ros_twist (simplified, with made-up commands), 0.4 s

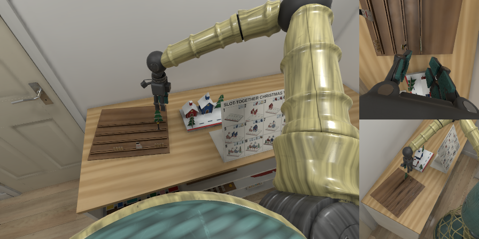R 729 -196 156, 0 0 -100, 81 -59 0, 45. Base. Head -24 49. Camera 122 -31 741, 61 -26 -75, -40 -92 0

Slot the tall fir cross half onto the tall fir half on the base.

twist: {linear: {x: 0.032, y: 0.048, z: -0.015}, angular: {x: -0.01, y: -0.02, z: 0.62}}
gripper: {position: 0.045}
cmd_vel: {linear: {x: 0.000, y: 0.000}, angular: {z: 0.000}}
head: {pan: 0.00, tilt: 0.00}
